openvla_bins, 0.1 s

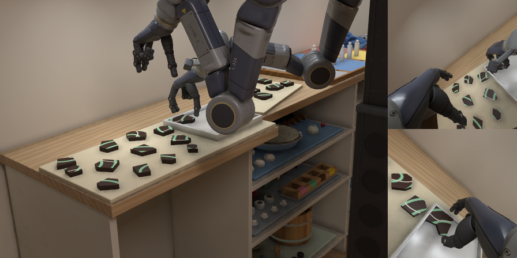R -25 -57 1582, 3 94 34, -79 -18 58, 65, tips 15 6 124, 24 86 126, 7 87 125, -10 40 66, -22 39 59. L -93 -151 1318, 4 94 34, 74 20 -64, 96, tips 15 12 123, 23 -106 124, 6 -106 125, -10 -40 66, -21 -39 60. Base. Camera 532, -4 -94 -34

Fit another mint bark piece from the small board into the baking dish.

132 122 132 128 128 128 173 128 128 128 128 128 128 128 128 128 128 128 128 128 128 128 128 128 128 128 128 128 255 128 128 128 128 128 128 128 128 128 128 128 128 128 128 128 128 128 128
